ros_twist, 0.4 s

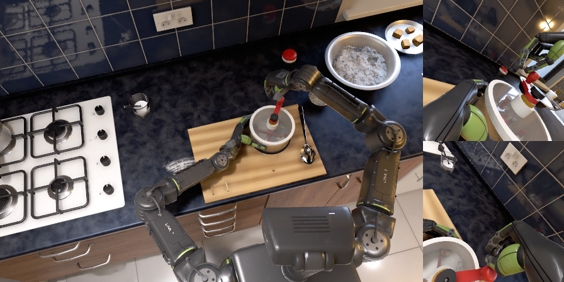R 627 -169 174, 0 0 -100, 91 41 0, 4, tips 15 37 124, 24 56 126, 7 57 125, -10 40 66, -22 39 59. L 551 -103 67, -1 -97 -26, -100 1 0, 96, tips 15 27 115, 21 -115 119, 4 -113 121, -12 -113 118, -28 -105 102. Base. Camera -39 186 1263, 44 -7 -89, -25 -97 -4

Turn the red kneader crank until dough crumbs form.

right_twist: {linear: {x: -0.125, y: -0.127, z: 0.004}, angular: {x: 0.00, y: 0.00, z: 0.00}}
right_gripper: {position: 0.005}
right_thumb: {thumb_x: 0.000, thumb_y: 0.000, thumb_z: 0.000}
right_index: {index_x: 0.000, index_y: 0.000, index_z: 0.000}
right_middle: {middle_x: 0.000, middle_y: 0.000, middle_z: 0.000}
right_ring: {ring_x: 0.000, ring_y: 0.000, ring_z: 0.000}
right_little: {little_x: 0.000, little_y: 0.000, little_z: 0.000}
left_twist: {linear: {x: 0.000, y: 0.000, z: 0.000}, angular: {x: 0.00, y: 0.00, z: 0.00}}
left_gripper: {position: 0.096}
left_thumb: {thumb_x: 0.000, thumb_y: 0.000, thumb_z: 0.000}
left_index: {index_x: 0.000, index_y: 0.000, index_z: 0.000}
left_middle: {middle_x: 0.000, middle_y: 0.000, middle_z: 0.000}
left_ring: {ring_x: 0.000, ring_y: 0.000, ring_z: 0.000}
left_little: {little_x: 0.000, little_y: 0.000, little_z: 0.000}
cmd_vel: {linear: {x: 0.000, y: 0.000}, angular: {z: 0.000}}
